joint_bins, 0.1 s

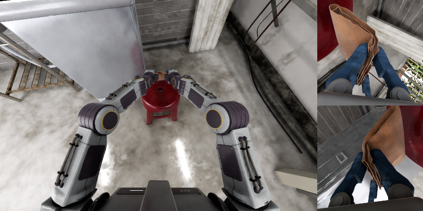R joints 108 -6 19 59 5 5 -96, 646 -59 572, 78 25 -58, -59 0 -80, 3. L joints 105 -9 24 54 11 4 -98, 646 29 573, 78 -24 -58, 60 0 80, 3. Torso joints 100. Base. Head 0 69. Camera 216 0 1117, 36 0 -93, 0 -100 0

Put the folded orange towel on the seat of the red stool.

117 126 126 108 126 123 126 1 115 125 124 106 124 121 125 0 128 128 128 128 128 128
